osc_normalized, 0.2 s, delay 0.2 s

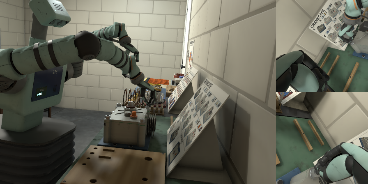R 494 195 987, 1 1 -100, 87 49 1, 0, tips 14 43 99, 18 43 103, 3 48 105. L 360 361 1144, 0 0 -100, -98 19 0, 0, tips 18 -37 67, 14 -40 105, 5 -37 62. Camera 741 -872 1241, -26 95 -18, 96 28 6

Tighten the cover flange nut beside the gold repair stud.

[0.005, -0.001, -0.002, 0.000, 0.000, 0.000, 1.00, -0.008, -0.009, 0.005, -0.004, 0.001, 0.006, 0.000, 0.000, 0.000, 0.004, -0.001, 0.000, 0.000, 0.000, 0.000, 1.00, 0.000, 0.000, 0.000, 0.000, 0.000, 0.000, 0.000, 0.000, 0.000]
